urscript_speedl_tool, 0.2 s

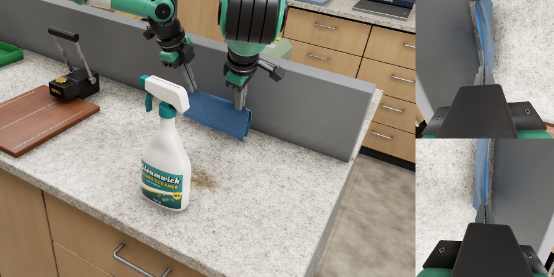R 119 466 878, 10 91 41, 50 -40 77, 2. L -5 466 954, 35 90 25, -50 40 -76, 2. Base. Camera 575, 5 55 84, 100 -8 0

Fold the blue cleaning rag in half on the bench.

speedl(in_tool([0.000, 0.000, 0.000, 0.00, 0.00, 0.00]), a=5) # right
rq_move(254) # right
speedl(in_tool([0.000, 0.000, 0.000, 0.00, 0.00, 0.00]), a=5) # left
rq_move(254) # left
set_base([0.000, 0.000, 0.00])
